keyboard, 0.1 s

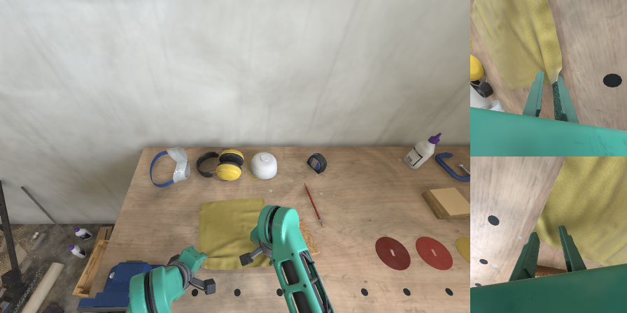R 95 690 183, 0 100 0, -71 0 71, 35. L -98 690 176, 27 84 48, -49 54 -68, 18. Base. Head 0 50. Camera 1585, 0 76 65, 100 0 0

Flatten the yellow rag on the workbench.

R> d1 r7 L> a4 r7 s4
